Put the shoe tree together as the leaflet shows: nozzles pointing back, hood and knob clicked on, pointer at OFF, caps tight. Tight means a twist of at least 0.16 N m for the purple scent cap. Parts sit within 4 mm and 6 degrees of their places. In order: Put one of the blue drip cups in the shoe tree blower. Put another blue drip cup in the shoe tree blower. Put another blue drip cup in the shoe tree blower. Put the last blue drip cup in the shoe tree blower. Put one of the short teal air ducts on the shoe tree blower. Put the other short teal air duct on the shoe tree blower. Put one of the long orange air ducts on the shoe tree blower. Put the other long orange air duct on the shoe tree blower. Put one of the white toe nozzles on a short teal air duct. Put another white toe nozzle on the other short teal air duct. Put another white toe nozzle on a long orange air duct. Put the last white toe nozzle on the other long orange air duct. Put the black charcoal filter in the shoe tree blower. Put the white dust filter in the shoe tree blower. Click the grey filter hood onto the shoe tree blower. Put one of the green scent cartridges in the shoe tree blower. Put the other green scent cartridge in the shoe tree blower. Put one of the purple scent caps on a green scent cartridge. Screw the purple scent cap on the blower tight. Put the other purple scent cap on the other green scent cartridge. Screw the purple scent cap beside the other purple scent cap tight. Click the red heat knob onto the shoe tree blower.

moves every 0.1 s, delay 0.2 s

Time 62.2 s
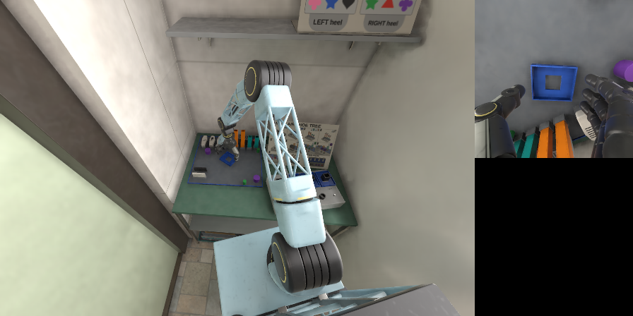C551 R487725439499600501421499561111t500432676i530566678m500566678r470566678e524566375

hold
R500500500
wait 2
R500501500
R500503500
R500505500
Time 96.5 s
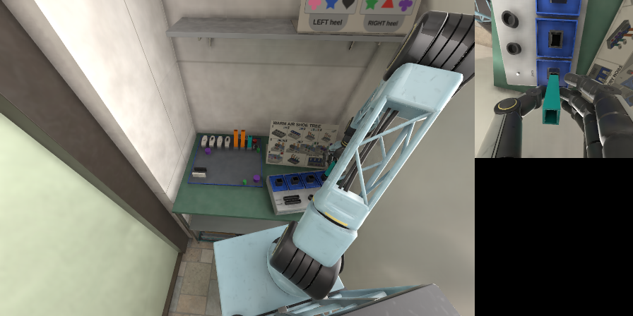C551 R635693388503600498487502599017t500477677i530527678m500517678r470527678e592532332

R499505500
R499506500
R500506500
R500506500
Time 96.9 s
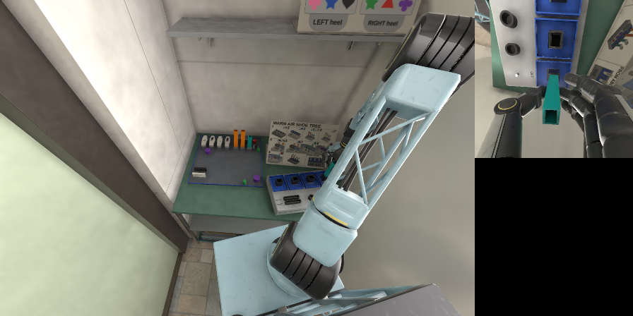C551 R634695388503600498487502599017t500477677i530527678m500517678r470527678e592532333

R500506500
R499506500
R499506500
R500506500
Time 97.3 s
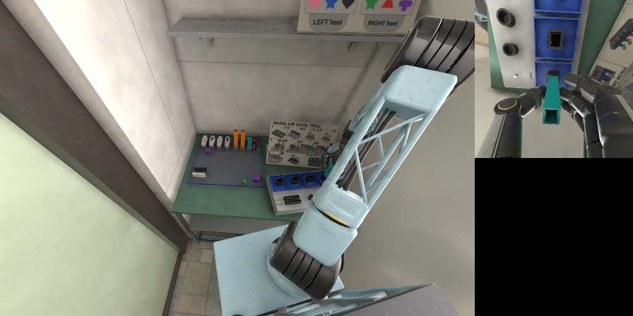C551 R634697388503600498487502599017t500477677i530527678m500517678r470527678e593534335

R500506500
R500505500
R499505500
R499506500
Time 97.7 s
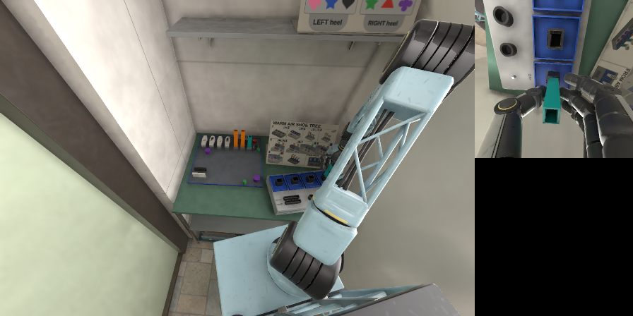C551 R634700388503600498487502599017t500477677i530527678m500517678r470527678e594535336

R499506500
R499506500
R499506500
R499507500t500505497m500499500
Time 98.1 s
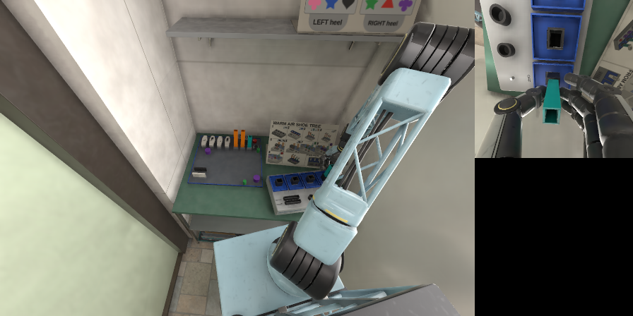C551 R634702388503600498487502599017t500477677i530527678m500517678r470527678e594537337

R499506500t500507496
Rt500509494m500498500
R499498500t500510494m500496499
Rt500511495m500493498
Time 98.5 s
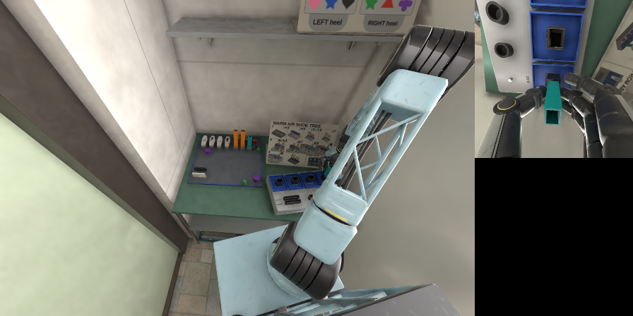C551 R634704388503600498487502599018t500478676i530527678m500519679r470527678e595538338

Rt500512496m500491497
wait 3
R499497502t500500501m500498500
Rt500500501m500499500
Rt500500499m500501500
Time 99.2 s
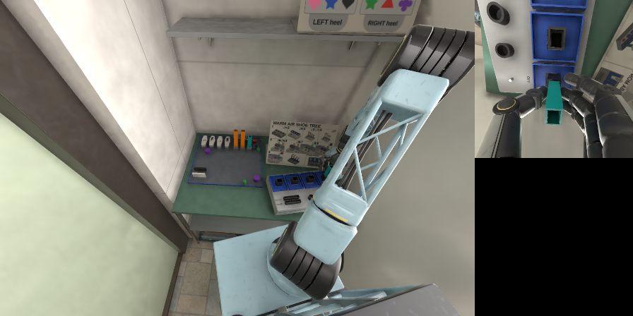C551 R634704388502600498487502599018t500478675i530527678m500519679r470527678e595537338

Rt500501499i500501500r500501500
Rt500501499i500502500m500502500r500502500
Rt500500499i500503500r500503500
Rt500498499i500504500m500504500r500504500
Ri500502500r500502500
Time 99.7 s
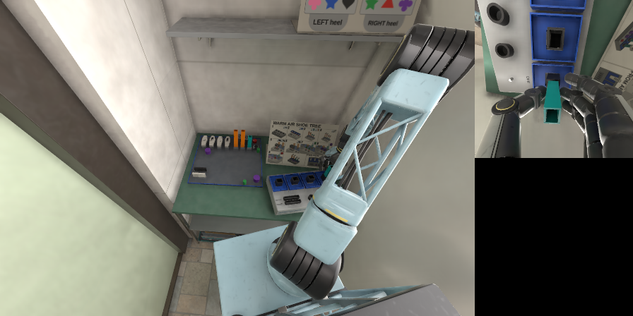C551 R634703388503600498487502599022t500475676i530529678m500521679r470529678e595537338

R500499500t500498499
R500491500t500499499i500498500r500498500
R501481500
R500464499t500499500i500497500m500501499r500497500
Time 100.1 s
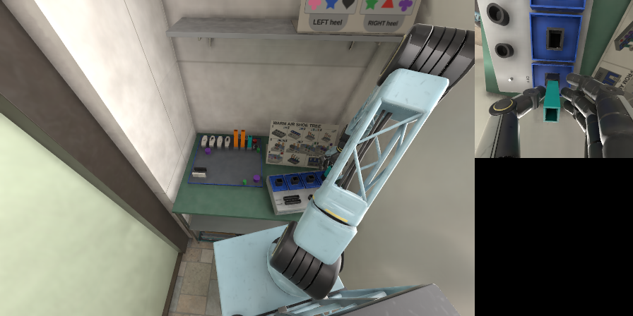C551 R634702388503600498487502599027t500473675i530531678m500524679r470531679e594537337

R499452499t500499501m500502499
R488447503t500498501m500504499
R473451509t500498501
R456467517500501501500m500502500
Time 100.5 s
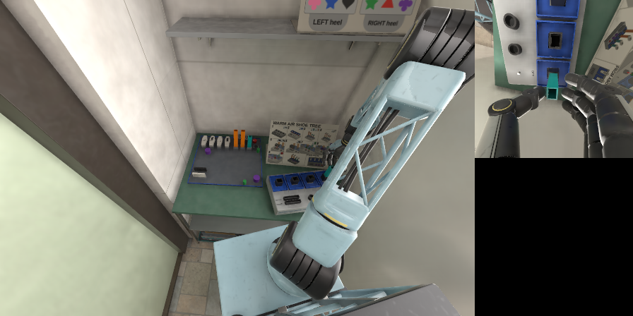C551 R634687388503600498487502599029t500472675i530528678m500525678r470528678e590530331

R444484522500502501500
R439496523500503501500
R437499523500503500500
R437500523501503501500
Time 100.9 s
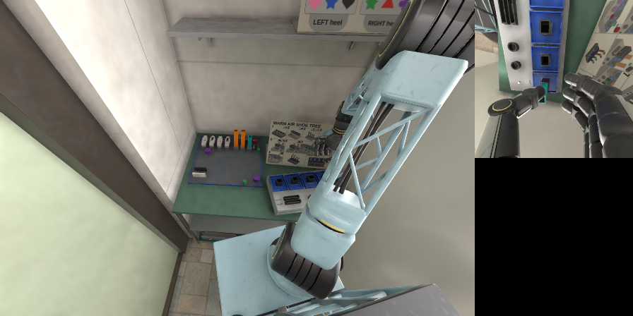C551 R612676396502600499490501599033t500471676i530528678m500528678r470528678e575522327

R437500526501503501500
R439500530501503501500
R441499533501502501500
R442500536501502501500
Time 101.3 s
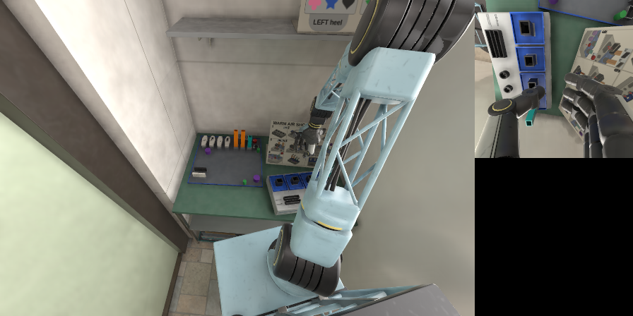C551 R587676407502600500494500600033t500471676i530528678m500528678r470528678e564522331

R445503539501503501500
R447507542501503501500
R450509543502503501500
R453510544
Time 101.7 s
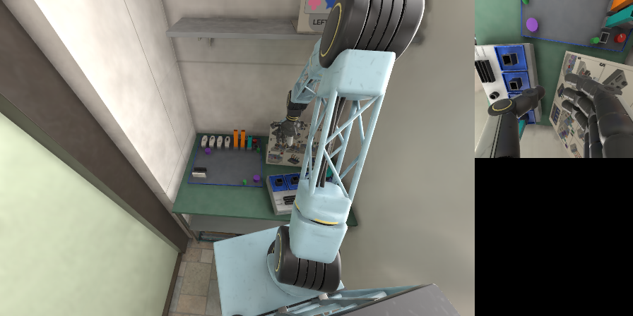C551 R565677423501600501498499600033t500471676i530528678m500528678r470528678e555526340

R454511546502503501500
R454511548
R454510548502503501500
R455512548502503500500
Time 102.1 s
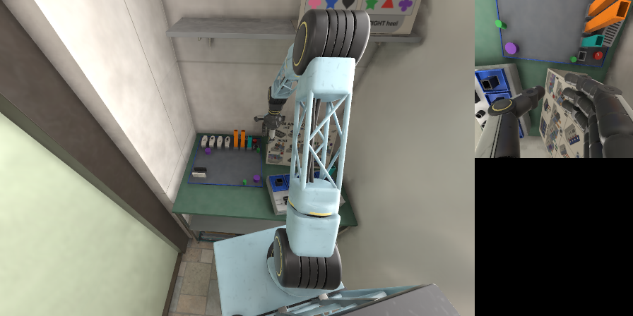C551 R546681441500600502502498600033t500471676i530528678m500528678r470528678e546536352

R458516547
R464527542502501500500
R473537535502501501500
R485538521
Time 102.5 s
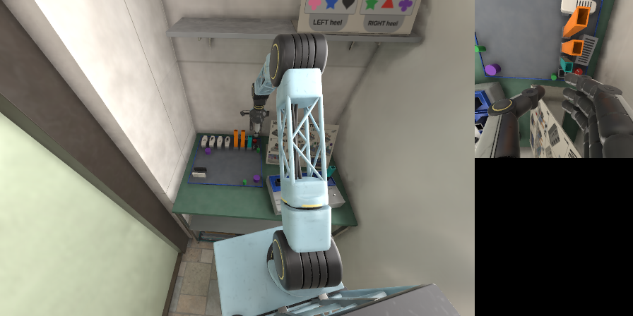C551 R529688460501600503505497600033t500471676i530528678m500528678r470528678e537549365

R494531509
R500518501
hold
hold
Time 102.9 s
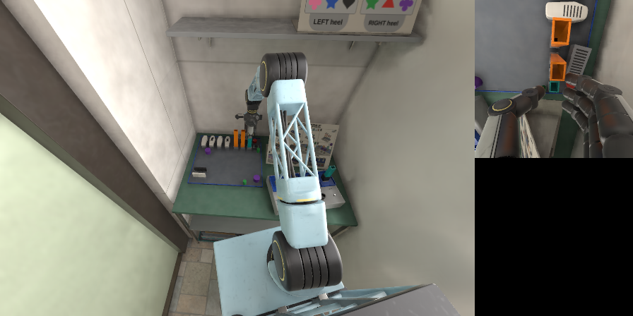C551 R524700466500600504506496600033t500471676i530528678m500528678r470528678e534560373

hold
hold
hold
R501504502
R501508504
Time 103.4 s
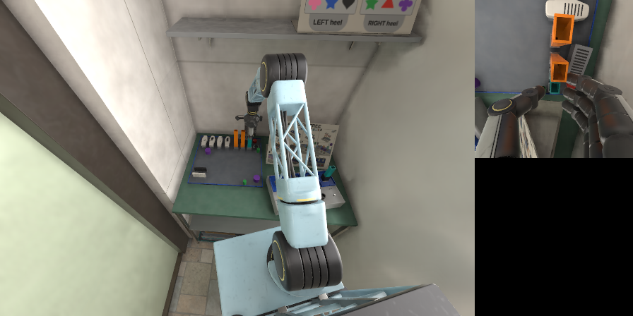C551 R525701465500600504505496600033t500471676i530528678m500528678r470528678e534559372

R501513504
R501517502
R501524500
R500529500
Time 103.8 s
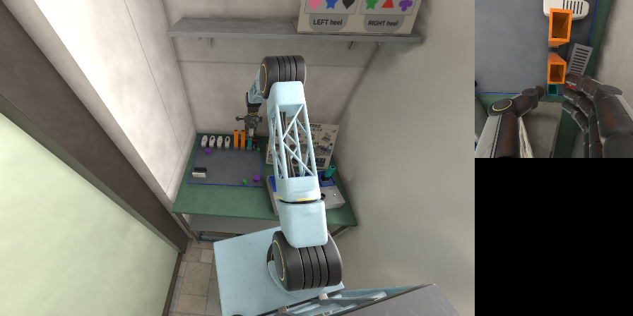C551 R525704467500600504505496600033t500471676i530528678m500528678r470528678e534563375

R500526501
R500519500501499499500
R500509500
hold
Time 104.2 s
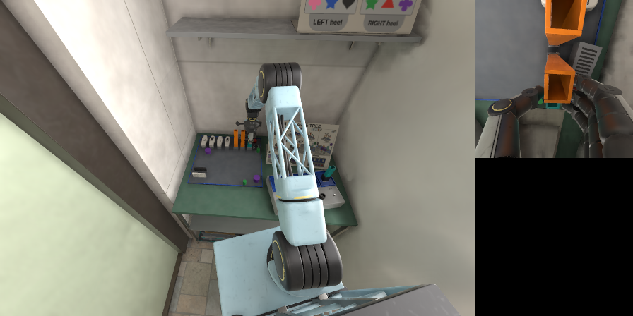C551 R525715467500600504505496600033t500471676i530528678m500528678r470528678e534569378

hold
hold
hold
Rt500508501m500493501
hold
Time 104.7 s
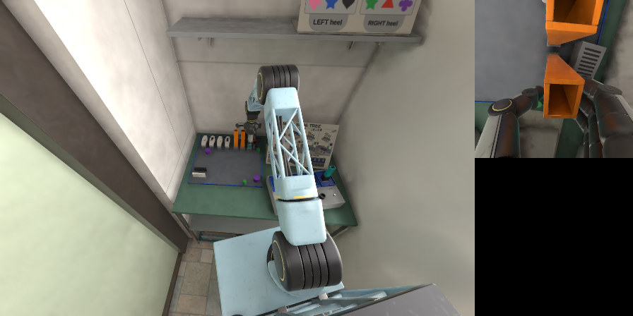C551 R525716467501600505505495600033t500471676i530528678m500528678r470528678e533569378

Rt500507500m500492500
Rm500493499
Rm500494499
Rt500503499m500491498
